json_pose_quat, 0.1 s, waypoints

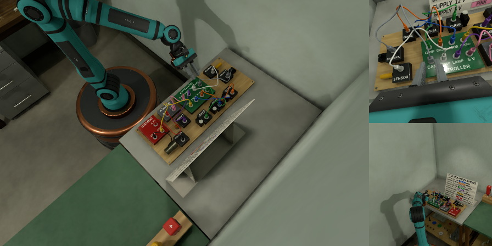R 455 403 73, 72 12 -68, 20 -98 3, 23. Camera 1059 23 1019, -39 18 -90, 55 84 -7
{"arm": {"position": [0.455, 0.403, 0.073], "rotation": [0.025, -0.913, -0.098, -0.396], "gripper": 0.023}}

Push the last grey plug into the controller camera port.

{"arm": {"position": [0.441, 0.400, 0.103], "rotation": [0.026, -0.912, -0.098, -0.397], "gripper": 0.039}}
